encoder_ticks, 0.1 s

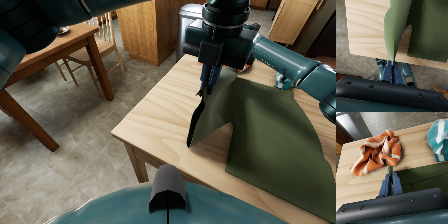R joints 75 28 -73 61 -143 71 63, 715 -291 894, 59 -31 -75, -47 -89 1, 7. L joints 104 -1 -81 84 104 -100 55, 383 -86 1037, 0 0 -100, -53 -85 0, 4. Torso joints 335. Base. Head 0 48. Camera 108 0 1261, 67 0 -74, 0 -100 0
2902,2371,1222,2741,419,2859,2768,7,3236,2042,1123,3007,3230,911,2676,4,335,0,0,2048,2048,2594

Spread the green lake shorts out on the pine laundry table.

2901,2372,1222,2742,418,2859,2769,7,3237,2041,1123,3007,3230,911,2677,1,335,-18,-28,2056,2049,2593
